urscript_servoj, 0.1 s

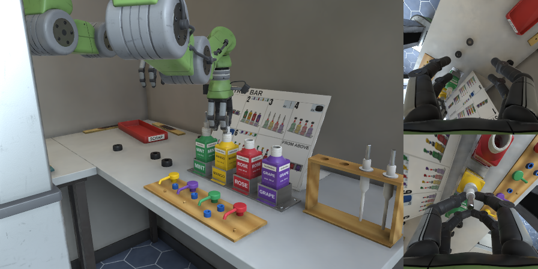R joints -33 2 56 45 134 129 -43, 477 63 974, 0 0 -100, -87 -50 0, 9, tips 19 -12 145, 18 12 145, -18 5 142, -18 -5 142. L joints 28 -16 90 43 111 158 -61, 449 390 1096, 0 0 -100, 82 58 0, 74, tips 18 45 146, 18 -45 146, -18 -45 146, -18 44 147. Torso joints 834. Base. Camera -190 -641 1220, 62 74 -27, 76 -65 -3
servoj([-0.5810, 0.0332, 0.9728, 0.7935, 2.3321, 2.2537, -0.7528]) # right
rq_move(238) # right
set_thumb([0.019, -0.012, 0.145]) # right
set_index([0.018, 0.012, 0.145]) # right
set_middle([-0.018, 0.005, 0.142]) # right
set_ring([-0.018, -0.005, 0.142]) # right
servoj([0.4810, -0.2851, 1.5645, 0.7531, 1.9426, 2.7554, -1.0641]) # left
rq_move(106) # left
set_thumb([0.018, 0.045, 0.146]) # left
set_index([0.018, -0.045, 0.146]) # left
set_middle([-0.018, -0.045, 0.146]) # left
set_ring([-0.018, 0.044, 0.147]) # left
set_torso([0.834])
set_base([0.000, 0.000, 0.0000])

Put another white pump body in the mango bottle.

servoj([-0.5822, 0.0336, 0.9758, 0.7924, 2.3293, 2.2579, -0.7543]) # right
rq_move(255) # right
set_thumb([0.019, -0.013, 0.145]) # right
set_index([0.018, 0.011, 0.145]) # right
set_middle([-0.018, 0.004, 0.142]) # right
set_ring([-0.018, -0.004, 0.142]) # right
rq_move(105) # left
set_ring([-0.018, 0.045, 0.147]) # left
set_base([0.000, 0.000, 0.0001])
